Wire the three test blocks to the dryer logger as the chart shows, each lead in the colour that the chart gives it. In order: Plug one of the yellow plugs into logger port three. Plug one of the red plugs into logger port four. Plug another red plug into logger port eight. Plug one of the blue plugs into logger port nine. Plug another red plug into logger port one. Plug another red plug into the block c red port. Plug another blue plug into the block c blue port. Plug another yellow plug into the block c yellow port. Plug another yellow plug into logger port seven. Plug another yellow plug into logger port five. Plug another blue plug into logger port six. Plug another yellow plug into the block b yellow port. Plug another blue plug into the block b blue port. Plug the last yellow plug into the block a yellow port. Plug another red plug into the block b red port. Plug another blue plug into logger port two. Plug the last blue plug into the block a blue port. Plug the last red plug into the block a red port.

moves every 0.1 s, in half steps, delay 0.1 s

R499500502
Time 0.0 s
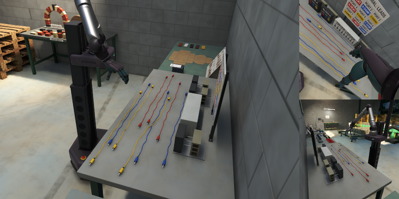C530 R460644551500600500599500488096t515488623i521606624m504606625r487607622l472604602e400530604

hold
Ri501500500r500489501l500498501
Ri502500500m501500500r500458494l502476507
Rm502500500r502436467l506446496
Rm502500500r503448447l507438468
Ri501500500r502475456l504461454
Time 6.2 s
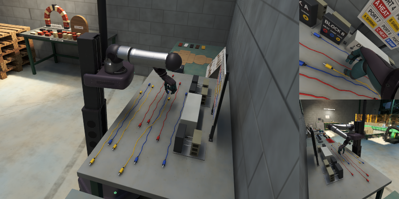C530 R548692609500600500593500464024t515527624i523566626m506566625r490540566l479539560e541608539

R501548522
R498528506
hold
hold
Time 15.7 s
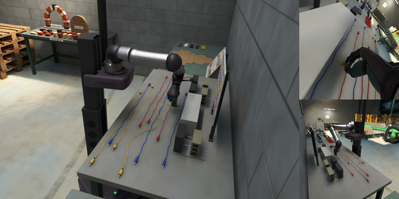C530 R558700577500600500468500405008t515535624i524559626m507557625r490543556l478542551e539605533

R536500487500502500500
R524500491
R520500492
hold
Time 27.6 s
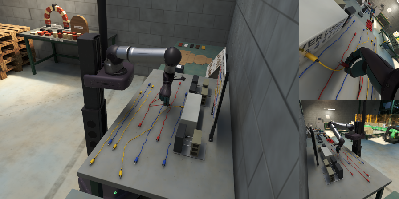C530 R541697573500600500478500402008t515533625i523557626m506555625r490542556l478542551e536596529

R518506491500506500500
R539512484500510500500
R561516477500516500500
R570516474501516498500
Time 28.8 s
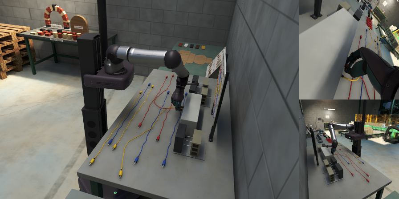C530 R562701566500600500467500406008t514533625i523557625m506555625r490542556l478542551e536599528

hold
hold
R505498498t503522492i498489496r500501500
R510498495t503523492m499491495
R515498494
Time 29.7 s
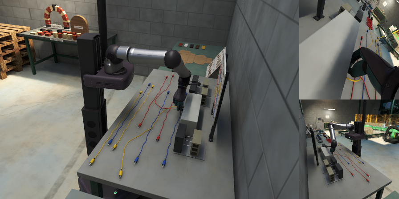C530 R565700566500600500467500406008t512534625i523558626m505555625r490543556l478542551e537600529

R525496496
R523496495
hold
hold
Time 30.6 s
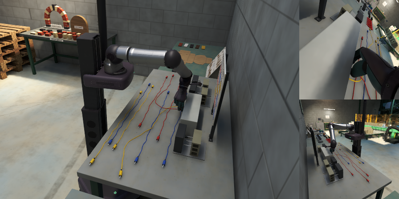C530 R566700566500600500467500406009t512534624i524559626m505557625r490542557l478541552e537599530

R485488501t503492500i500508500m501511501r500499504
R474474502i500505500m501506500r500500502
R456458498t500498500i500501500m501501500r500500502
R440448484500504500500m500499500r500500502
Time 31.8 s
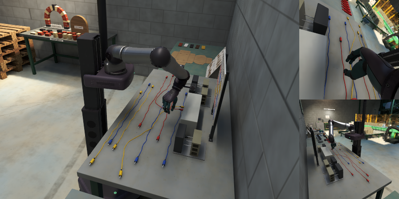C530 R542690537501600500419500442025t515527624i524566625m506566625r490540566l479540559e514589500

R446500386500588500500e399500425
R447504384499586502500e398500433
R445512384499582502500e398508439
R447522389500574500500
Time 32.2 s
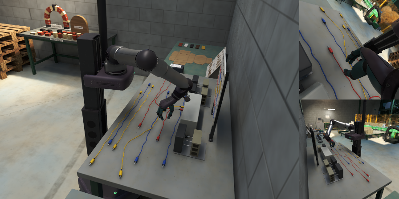C530 R534690520500600499401500484025t515527624i524566625m506566625r490540566l479540559e500589490

R455540408500560500500
R467554431500544500500
R481558462
R491550482500510500500
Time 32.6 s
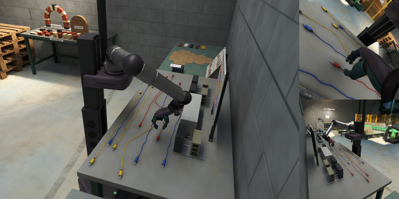C530 R526697502500600500403500524025t515527624i524566625m506566625r490540566l479540559e487594482

R495532496
hold
hold
hold
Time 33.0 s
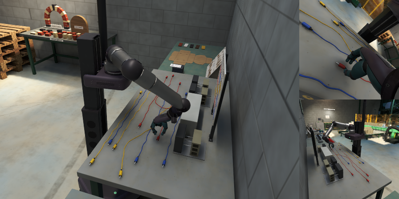C530 R526703501500600500404500526025t515527624i524566625m506566625r490540566l479540559e487597482

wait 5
R499498504
hold
hold
hold
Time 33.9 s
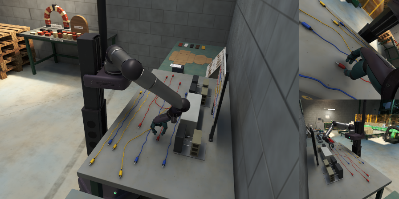C530 R526703501500600500403500526025t515527624i524566625m506566625r490540566l479540559e487597482

R499514504498502499500
R498528506498504499500
R498536506
R499532504501502498500
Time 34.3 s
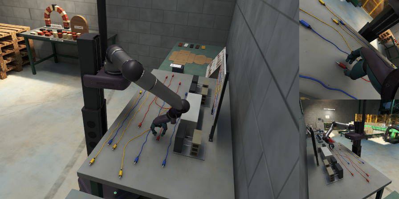C530 R526706502500600499404500528025t515527624i524566625m506566625r490540566l479540559e488599482

R499524502
R500516500
hold
R499504502
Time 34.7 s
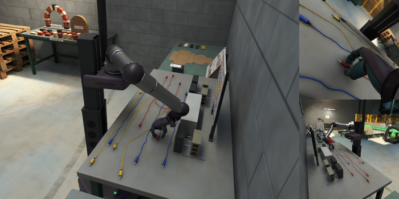C530 R526710502500600500404500528025t515527624i524566625m506566625r490540566l479540559e488602482

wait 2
Rt500504500i500495500m500495500
hold
Rt500504500i500494500m500495500
Rt500504500i500494500m500495500
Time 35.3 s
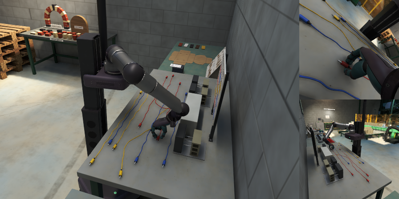C530 R526710502500600500404500528018t515530624i524563626m506562625r490540566l479540559e489602482

Ri500494500m500495500
Rt500504500i500493499m500495500
Rt500504500i500492499m500495500
Rt500499500i500498499m500495500
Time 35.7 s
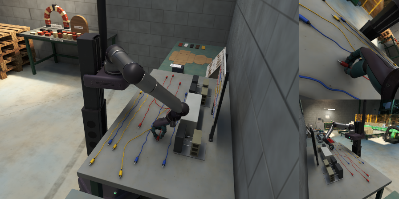C530 R526710502500600500404500528011t515533624i524560626m506557625r490540566l479540559e489602482

Rt501504499i499497499m500498499
Rt501513496i498492497m500494497r500500498l500500498
Rt502520494i498489497m499492496r500500497
R497502501t502520494m499492496l501500497
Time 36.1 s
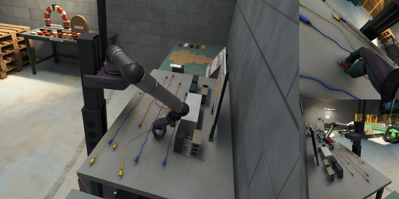C530 R526710502500600500404500528009t515532625i524557626m506555625r490540565l479540559e489602482

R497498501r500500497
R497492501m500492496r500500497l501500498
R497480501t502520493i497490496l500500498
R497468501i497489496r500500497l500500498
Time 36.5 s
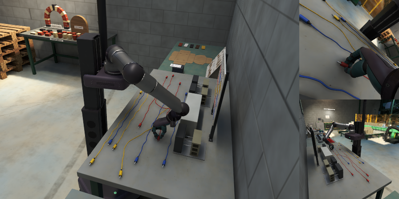C530 R526709502500600500404500528008t515533625i525557626m506554625r490540561l479540556e488601482

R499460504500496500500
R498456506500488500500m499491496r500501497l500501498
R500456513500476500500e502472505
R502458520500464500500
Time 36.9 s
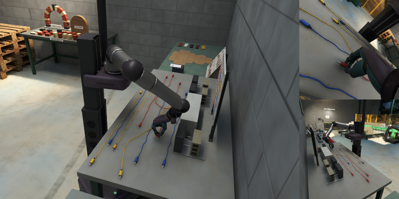C530 R526703502500600500403500524008t514533625i524557626m507554625r490541558l479540553e487596482

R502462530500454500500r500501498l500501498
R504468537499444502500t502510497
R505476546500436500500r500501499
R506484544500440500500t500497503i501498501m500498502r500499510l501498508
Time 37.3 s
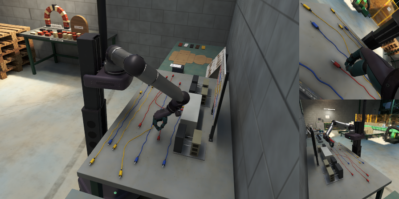C530 R527697507500600500400500496000t515543622i523551624m506550624r490542556l478541551e492590485

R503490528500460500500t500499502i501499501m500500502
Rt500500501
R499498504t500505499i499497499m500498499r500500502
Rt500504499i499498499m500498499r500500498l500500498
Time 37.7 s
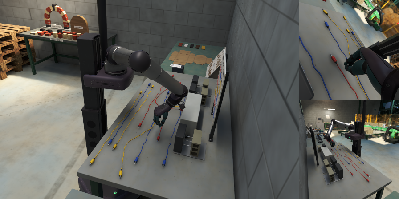C530 R527695512500600500403500474000t515541624i524551626m506550626r490540566l479539559e495588487

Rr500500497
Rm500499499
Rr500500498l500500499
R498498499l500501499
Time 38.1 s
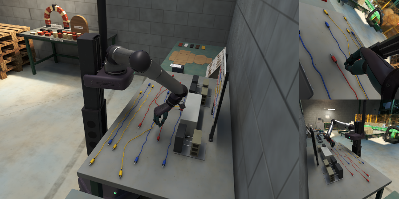C530 R527695512500600500404500474000t515542624i524551625m507550625r490540562l479539557e495589487

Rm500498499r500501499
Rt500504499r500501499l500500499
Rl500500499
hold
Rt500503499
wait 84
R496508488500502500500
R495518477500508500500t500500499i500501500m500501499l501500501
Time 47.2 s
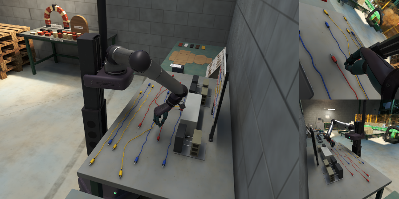C530 R527695511500600500403500474000t515542624i524551625m507550625r490541562l478540555e495589487

R495522473500528500500t500493500i500508501m500509500r499500502l500500502
R494520475500550500500t500487500i501512500m501515500l500499504
R495516477500566500500t499486501i500513500m500514501l500499503
R495516477500568500500r500500502l500500502
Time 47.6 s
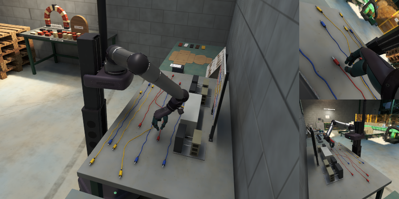C530 R527699506500600500400500498016t515531624i524561626m507563625r490541564l478539559e492592484

R494518475500552500500t500496500m499503500l501500501
R493520470500530500500
R495516477i500501500r500499501
hold
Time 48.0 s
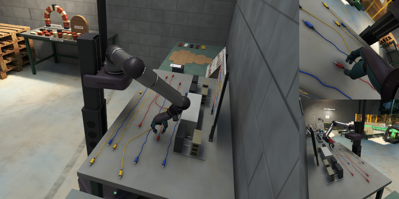C530 R526702502500600500402500521024t515528624i524566626m506566625r490541565l479539560e488596482

Rr500499501
hold
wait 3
R497514503
R497528503e503522499
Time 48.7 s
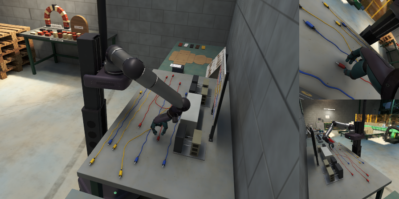C530 R526703501500600500402500521024t515528624i524566626m506566625r490540566l479539560e488596482

R497536503e505532498
R497532501
R497524501
R497518501
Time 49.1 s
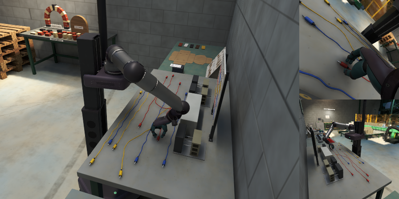C530 R526708501500600500402500521024t515528624i524566626m506566625r490540566l479539560e489600482

hold
hold
hold
Rt500505500i500494500m500495500
hold
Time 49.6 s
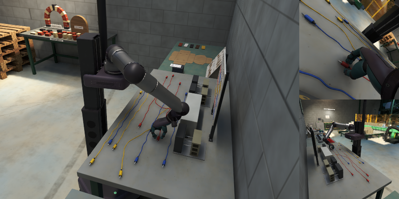C530 R526710501500600500402500521024t515528624i524566626m506566625r490540566l479539560e490601482

Ri500494500m500495500
Rt500505500i500493500m500494500
Rt500505500i500493500m500495500
Rt500505500i499493499m500494500
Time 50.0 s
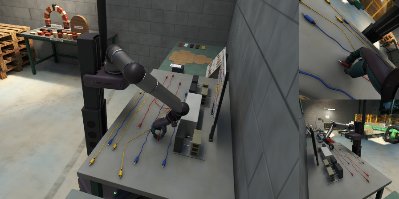C530 R526710501500600500402500521011t515533625i525560627m506558626r490540566l479539560e490601482

Rt500499500i499498499m500494500
Rt500505499i499494498m500498499
Rt501511496i499492497m500496497r500500498l500500498
Rt502519494i498489497m499495496r500500497l500500497
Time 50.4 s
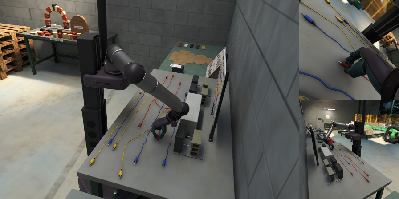C530 R526710501500600500402500521009t515533625i525558626m507556626r490540566l479539559e490601482

R499498502t502520493i497488496m499492496l501500497
R499490502r500500497l501500497
R499480502r500500497
R497464501l500500498
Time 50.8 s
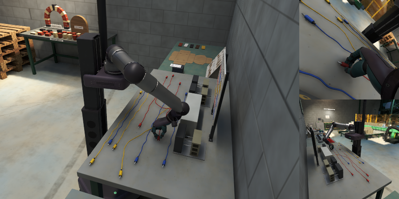C530 R526709501500600500402500521008t514534625i524557626m506556625r490540562l479539556e489601482

R497456503498494499500r500500497l500500498
R499452508498482499500
R500454517500468500500r500501497l500501498
R503456528500456500500
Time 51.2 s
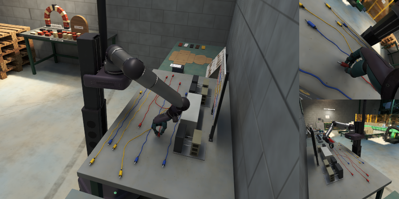C530 R526701502500600500401500512008t514534625i524557626m506556625r490540559l479539554e489594483

R503462539500446500500
R506470551500434500500r500501498l500501498
R506478557500424500500e543476528
R506486561499416502500e550480532
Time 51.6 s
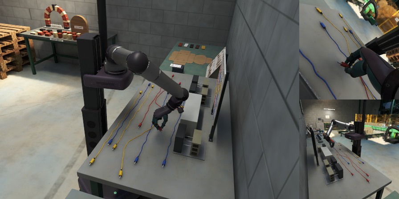C530 R527696509500600500402500482008t514534625i524557626m506556625r490541557l478541552e493589485

R508492564500412500500r499502499l500501499e551484535
R509496567500410500500e555486538
R509500567500410500500e556488540
R508504568500410500500e557492543
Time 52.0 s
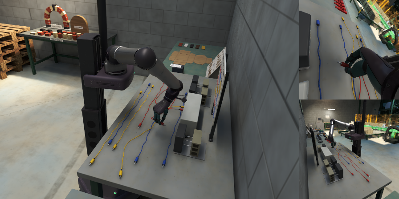C530 R529695521500600500429500430008t514534625i524557626m506556625r490543556l478542551e504586493

R507506572500414500500e557496543
R508506575500420500500e556502545
R507506570500438500500
R507506560500460500500
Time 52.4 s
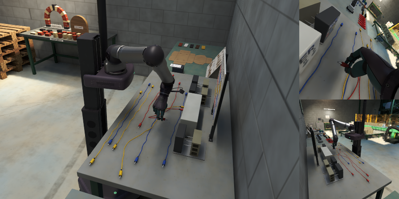C530 R530696533500600500469500405008t514534625i524557626m506556625r490543556l478542550e513585500

R504504544501478498500
hold
hold
R499500502
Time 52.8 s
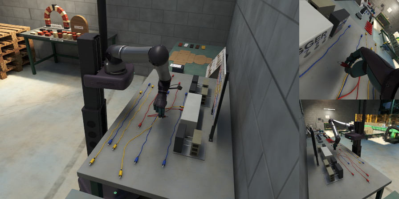C530 R531697538500600500478500402008t514534625i524557626m506556625r490543556l478542550e517586503

hold
hold
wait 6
R515506493500508500500
R537512485499518502500
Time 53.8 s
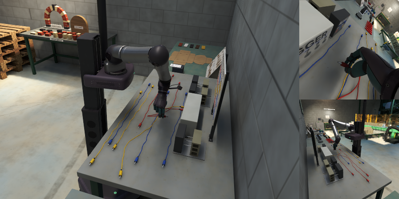C530 R531697538501600500478500403008t514534625i524557626m506556625r490543556l478542550e517587504

R560516479499524502500
R572516476499526502500e510528501
R571512478500520500500
R562508479500512500500
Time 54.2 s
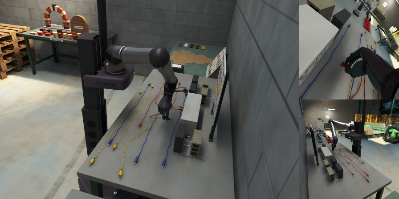C530 R542700535499600500465500406008t514534625i524557626m506556625r490543556l478542550e519591504

R548502485
R536500489
R526498492
R521498495
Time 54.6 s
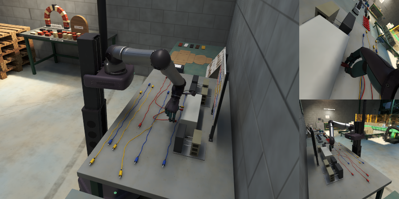C530 R550700532499600500461500408008t514534625i524557626m506556625r490543556l478542550e520592505

R512498496
hold
hold
R500500500
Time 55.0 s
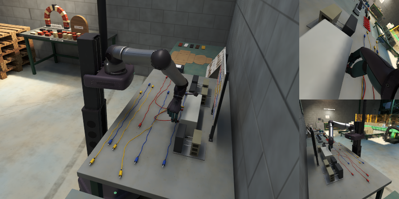C530 R552700532499600500462500408008t513534624i524557626m506556625r490543556l478542550e520592505

hold
hold
hold
R503498497t503521493i498488496m500491496
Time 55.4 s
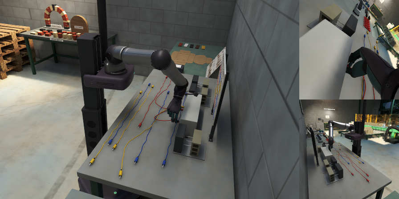C530 R552700532499600500462500408008t513534624i524557626m506556625r490543556l478542550e520592505

R510498497t504522492i498487495
R514498496
R520496498m499490495
R522496499
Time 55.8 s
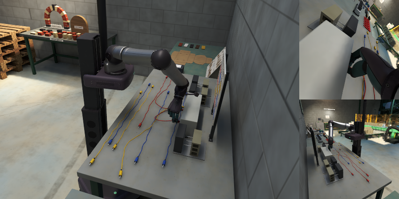C530 R554700531499600500461500408007t513534624i525556626m507556625r490543556l478542550e521592506

R523496500499500497500
R525494500
R526494498
R523496500
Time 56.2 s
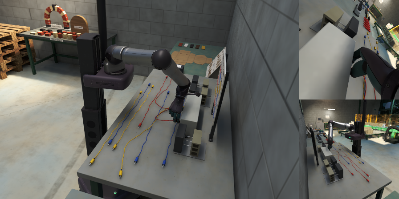C530 R556700531499600500461499408007t512534624i525557626m506556625r490543556l478542550e521592507

hold
R517496500
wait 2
R502500501t503511497i498493498m500495498
R490502503t501500500i500499500m500499500
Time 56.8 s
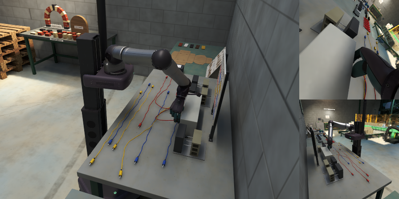C530 R556700531498600500461499408007t511535624i525557626m506556625r490543556l478542550e522592507

R489502502501500498500t500498500i500502500m500502500
R489500502t499496500i500504500m500504500
R484490505t500491499i500512499m500510499r500499502l500499501e494498494
R473476505t502492500i499510499m500510500r501497503l501498505e487488489
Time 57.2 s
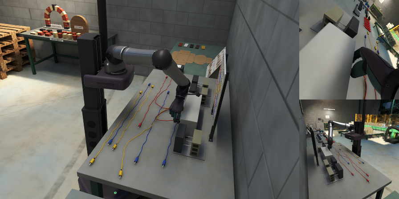C530 R555700531499600500461500408014t512531624i525561627m506559625r490543556l478542550e521592506

R454458497t503497500i499505499m500506500r500498506l501499504
R438448485500504500500r500499504l501499506
R421450454500518500500i499498500r500500503
R414460424500534500500t501501500r500500502l500499504
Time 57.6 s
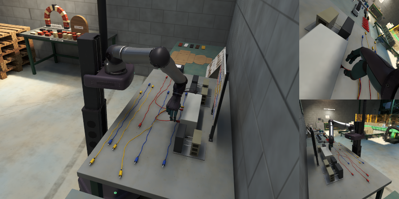C530 R547693530500600500460500408026t514526624i524568625m506567625r490540561l478540556e514585502

R415476392500554500500r500500502e402470434
R417488372500568500500r500500502e393484431
R431496362500580500500r500500502l501500501
R446498356500584500500r500500502
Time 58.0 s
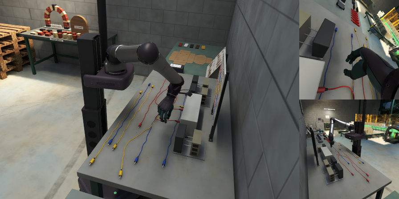C530 R533689512500600500433500426025t515527624i524567626m506567625r490540564l478539559e497581490

R465500357500588500500r500500502
R478502355499588502500e442528465
R496502353500588500500e462546470
R508502348500586500500
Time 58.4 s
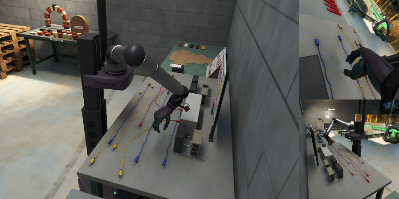C530 R528690487500600500405500469025t515527624i524567626m506567625r490540566l479539560e486585484

R516510351500580500500
R519520360500570500500
R518540388498554499500
R512554417498538499500
